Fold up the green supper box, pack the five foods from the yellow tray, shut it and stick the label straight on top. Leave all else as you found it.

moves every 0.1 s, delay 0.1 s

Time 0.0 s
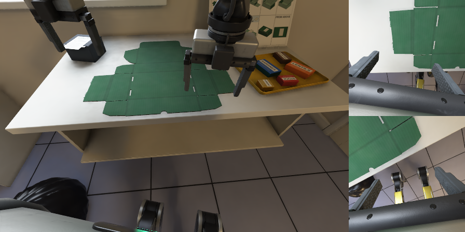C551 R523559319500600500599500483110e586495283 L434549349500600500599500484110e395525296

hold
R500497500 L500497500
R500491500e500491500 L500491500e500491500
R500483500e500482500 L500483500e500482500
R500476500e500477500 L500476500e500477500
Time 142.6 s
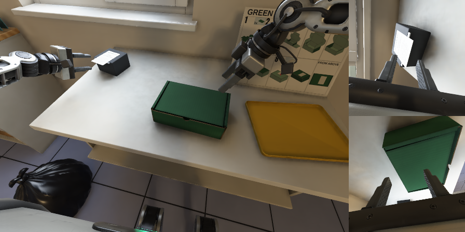C551 R539572343460590514466500406067e604511278 L408583394543542580480591463040e384541280

hold
hold
L506504511e509512510
L512508522e518519520
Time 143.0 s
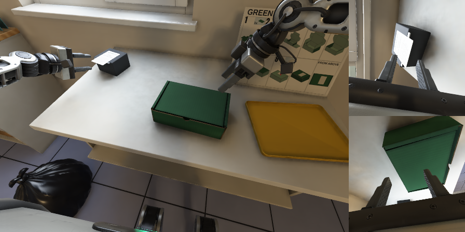C551 R539572344460590514466500406067e604511279 L408583396543542580480591463040e385543282

L514512524e521518523
L510507520500500500500e519513519
L505503511
hold
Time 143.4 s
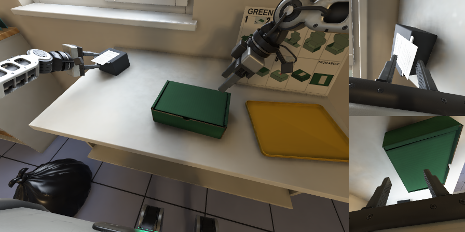C551 R539572344460590514466500406067e604511278 L413586404544542579480591463040e393549290

L500500500
hold
L500500500500500500460
hold
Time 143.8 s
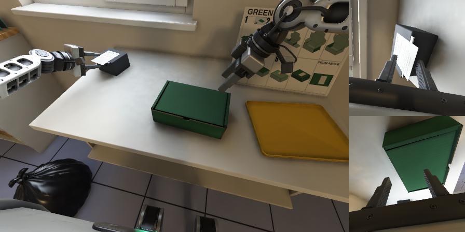C551 R539572344460590514466500406067e604511278 L413586404543542580480591463028e393549290

hold
hold
hold
L500505499
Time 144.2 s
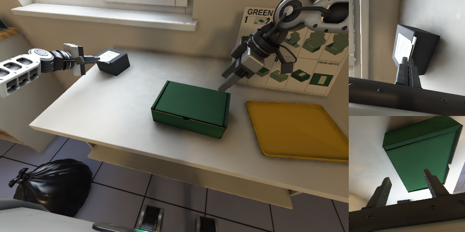C551 R539572344460590514466500406067e604511278 L413585404543541580481591464000e393549290

L499505498499500501500
L498500497e498502496
L497493495
L496484491
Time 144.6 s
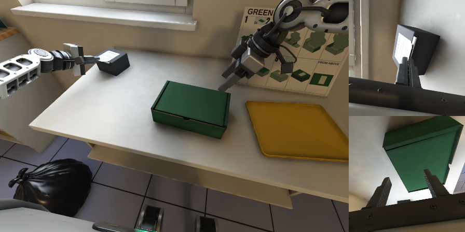C551 R539572344460590514466500406067e604511278 L413584403543542580480591463000e392549288

L495476488
L501470486499499500500
L509467482499498500500
L523476477500498500500
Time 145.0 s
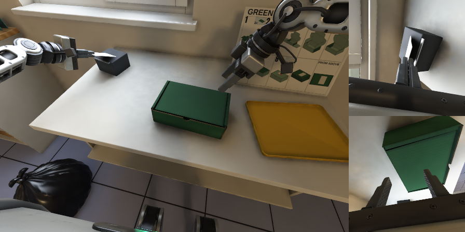C551 R539572344460590514466500406067e604511278 L413572397542543580480590462000e385541282

L535490474500498500500
L539499475
L537500477500499499500
L535501479
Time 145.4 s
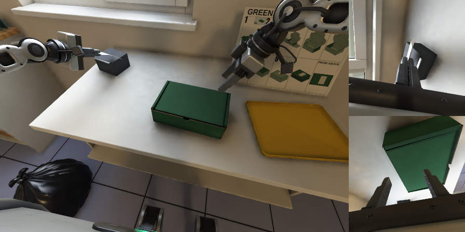C551 R539572344460590514466500406067e604511278 L428570387540543581481590462000e380536276

L534502480500498500500
L540503476e500512497
L547503472500498500500
L551502468500497500500
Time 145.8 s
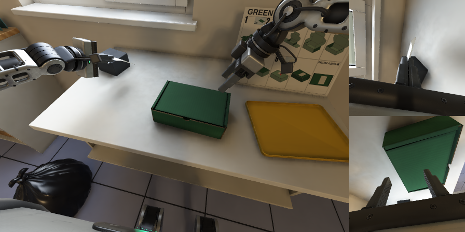C551 R539572344460590514466500406067e604511278 L445571377538543582481590461000e381539275

L554499466500497499500
L555499465500497499500
L555500465500497500500
L555502466500497500500
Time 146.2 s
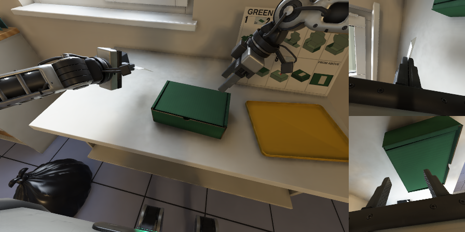C551 R539572344460590514466500406067e604511278 L468571362534543584484590460000e386548281

L556503466500498500500
L556503465500498500500e544530531
L556501465500497500500e553530531
L554499466500497500500e559527528
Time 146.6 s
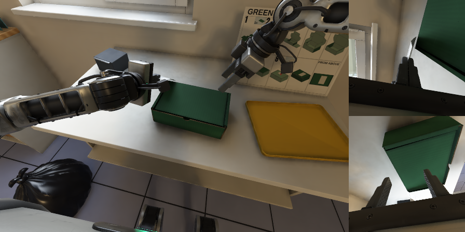C551 R539572344460590514466500406067e604511278 L492571347531542585486591460000e404561294

L550499467500498500500
L544500471500498500500
L538501477500498501500
L525501485
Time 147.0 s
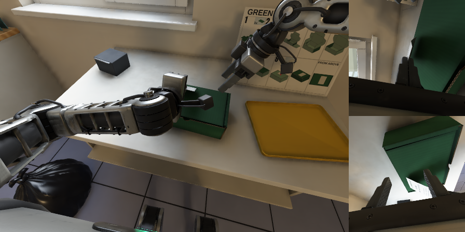C551 R539572344460590514466500406067e604511278 L512571335528542586487591460000e428570301

L510501494
L501500499
hold
hold
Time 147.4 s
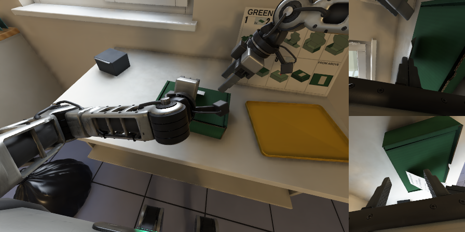C551 R539572344460590514466500406067e604511278 L514571333528543586486591460000e432571302

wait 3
L499500501
hold
L500500500
hold
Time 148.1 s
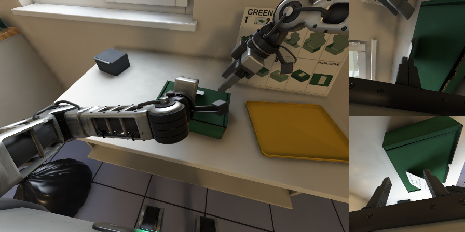C551 R539572344460590514466500406067e604511278 L514571333528543586486590460000e432570302

R500500500500500500505 L501501500
L501504500500500499500
R497501502 L502509499
R487504510500499500500 L499514495
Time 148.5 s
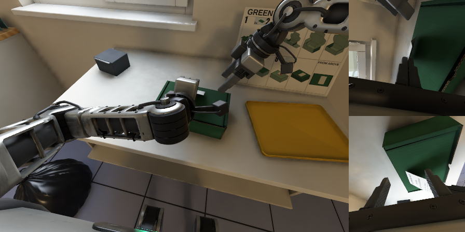C551 R539572344460590514466500406072e604511279 L514573333529542586487591460000e431571301

R476507520 L497518492
R466510527500498499500 L496520492
R464514528500498499503 L498519493500501500500
R471523520 L498517495
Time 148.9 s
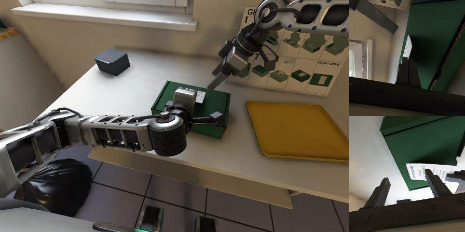C551 R528575352460591513468500405073e590515289 L513580330529542586487591460000e429575297

R481529511501500500495 L499514497
R492527504 L500508498
R498520501
R500510500
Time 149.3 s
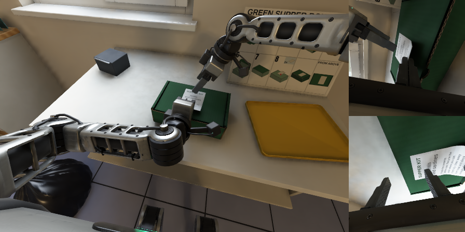C551 R521586356460591513469500405070e585521292 L513585329529542586487591460000e428576296

R500505500
hold
hold
hold
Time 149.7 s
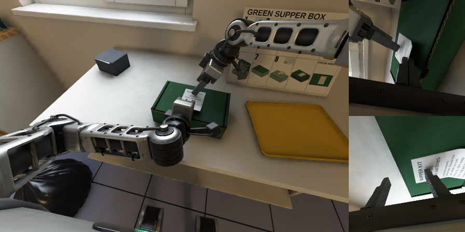C551 R521587357459591513469500405070e585522292 L513585329529542586487591460000e428576296

hold
L500500499500500500514
L500500499500500500512
hold
hold
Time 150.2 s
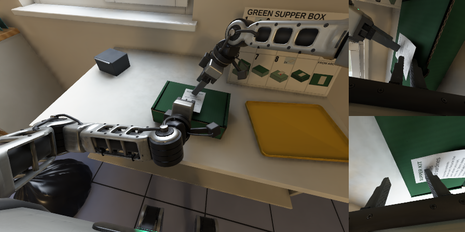C551 R521587357459590513469500405070e585522292 L513585329529542586487591461012e428576296

L500500500499500500500
L500499501
L499497497
L495494487e500499501
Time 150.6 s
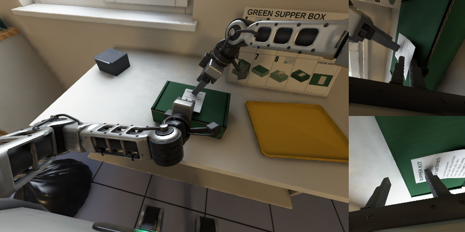C551 R521587357459590513469500405070e585522292 L513584329529542586487591460012e428576296

R501501499 L491490483498500501500
R503486496 L488483498491499503500
R509474489501500502500 L491481518485499506500
R523477474503500505500e540483476 L501489534481500507500
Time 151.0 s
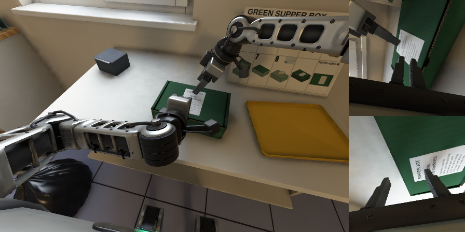C551 R523581354459590514469500405070e588518290 L509578328526553580483585449012e428572299

R536492461503500508500 L510500543480500506500
R540499455503500510500 L514505547480500506500
R536503457502499509500 L514506545482500506500
R529509465502499507500 L512507539484500505500
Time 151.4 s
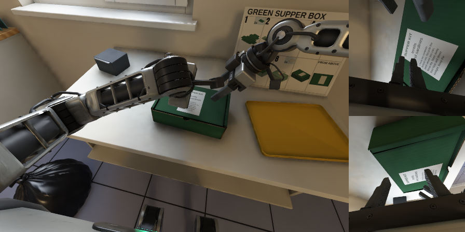C551 R538579337448584518468501405070e611518273 L514579347520576562476565428012e436565306

R521517476501500505500 L509510531487500504500
R511523487 L505515519493500502500
R504522496 L502517508497500501500
R500513500 L500512502
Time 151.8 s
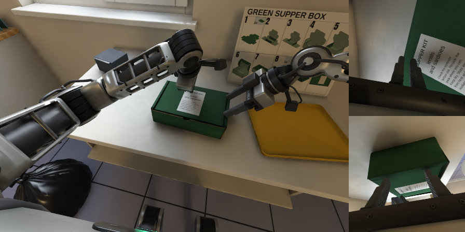C551 R544586331444581519468500405070e618523266 L516584355517584551474554420012e442563308

R501510500
hold
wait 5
L502502500
L508503493
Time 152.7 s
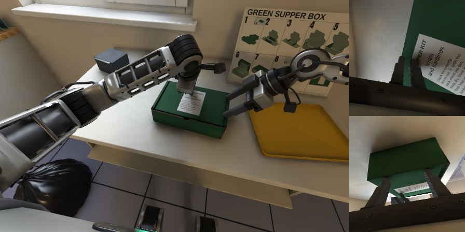C551 R544586331444580519469500405070e618523266 L516585356517584551474554420012e442563308

L516504486
L522504479
L519504477
L502504482499501500500
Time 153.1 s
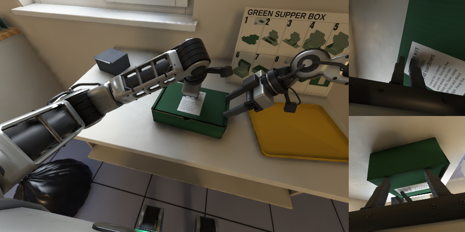C551 R544586331444581519468500405070e618523266 L522585350516584552474555420012e447564308

L485503488
L473504493
L475504493
L492504488
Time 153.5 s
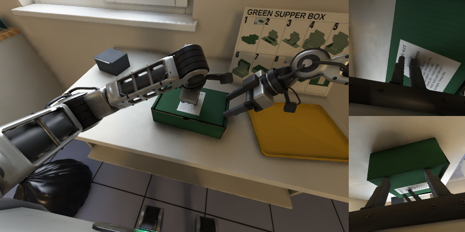C551 R544586331444580519469500405070e618523266 L516585345517584552474555421012e439566306

L509504482
L519504476
L516504477
L500503484
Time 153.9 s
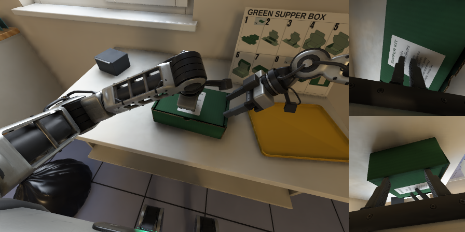C551 R544586331444580519468500405070e618523266 L518586337516583553474555421012e443568305

L485503489
L477503495
L478499498
L484487498
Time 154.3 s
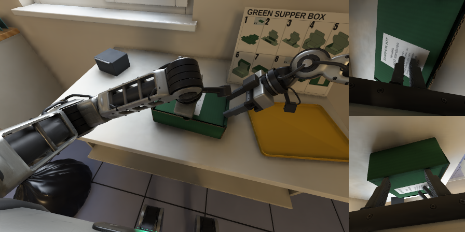C551 R544586331444580519469500405070e618523266 L513586333517584552474555420012e436569304

L491478497
L497484498
hold
hold
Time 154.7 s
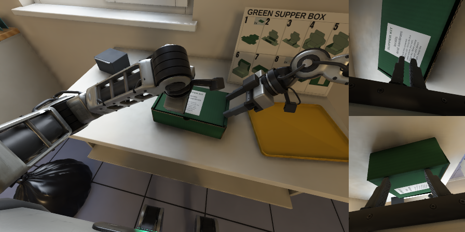C551 R544586331444580519469500405070e618523266 L509580332517584552474554420012e436567305

R504491498500498495500 L498485503499499500540e498484509
R507473495502495489500 L492471505498497499540e493468516
R511462490505491481500e496464497 L476470511494493498536e478461514
R515467484506488473500 L459478516490488498500e463462506
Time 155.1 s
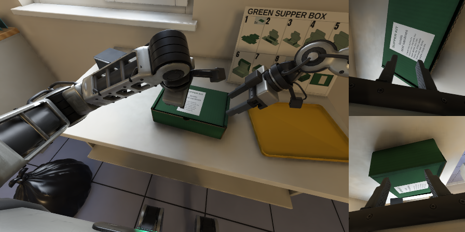C551 R546579329451586518474505404070e617515264 L506572333516585550477553418057e431556309

R518474482506487469500 L451485521487485497500e455463499
R519477482506487468500 L452491521486485497500e456464494
R520478483506486468500 L454494520487486497500e464472491
R518479485505487470500 L458494518488487498500e472485490
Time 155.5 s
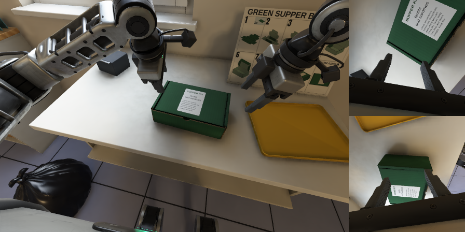C551 R553568322489597521498521402070e613500264 L486566342510593536497537407060e414542308

R511487490503492481500 L464495514490488498500e480493491
L471495511492491498500e486493493
L483497507496495499500e492494496
L494499503499498500500e497495499
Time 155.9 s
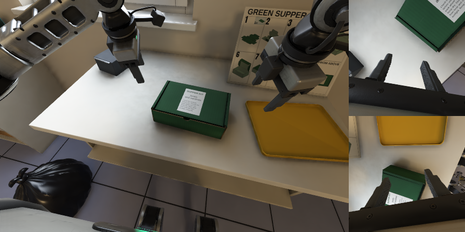C551 R557563318508596525513524404070e610496264 L472564347509596525512524404060e407539305

hold
R501500500
hold
R500500500
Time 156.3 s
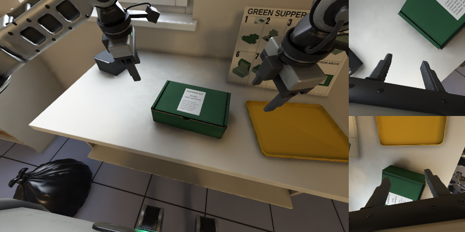C551 R557563318508597525513523404070e610496263 L472563347508597525513524404060e407538305

L500500499
hold
hold
hold
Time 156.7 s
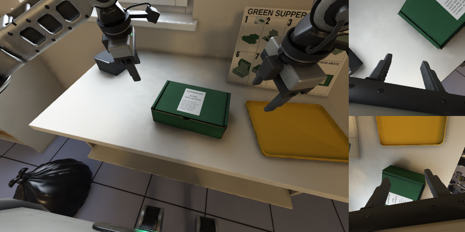C551 R557563318508597525513523404070e610496263 L472563347508597525513524404060e407538305

hold
hold
hold
hold
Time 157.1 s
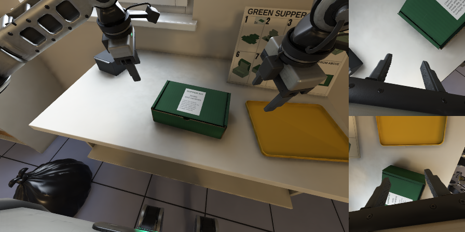C551 R557563318508597525513523404070e610496263 L472563347508597525513524404060e407538305

hold
hold
hold
hold
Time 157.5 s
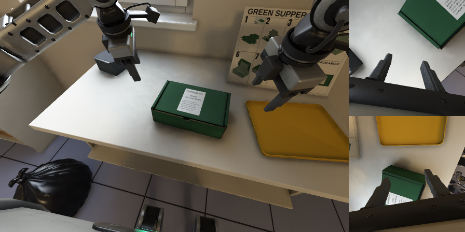C551 R557563318508597525513523404070e610496263 L472563347508597525513524404060e407538305

done
